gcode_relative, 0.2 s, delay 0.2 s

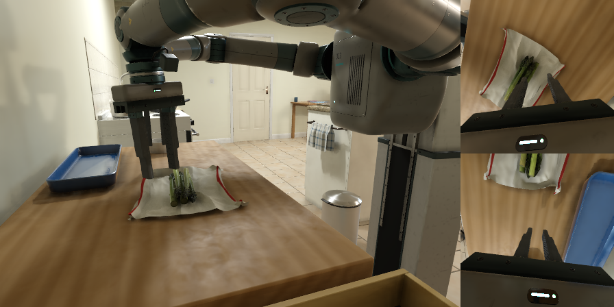R 676 -88 74, 0 0 -100, 98 20 0, 28. L 625 200 76, -6 0 -100, 71 71 -5, 54. Base. Camera 539 742 235, -10 -96 -24, -99 11 -2

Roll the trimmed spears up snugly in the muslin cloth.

T1 G91 G1 X-0.1 Y-2.2 Z-0.6
T2 G91 G1 X-5.9 Y-11.6 Z-2.3 A-0.1 B-0.5 C-5.4 S59.9
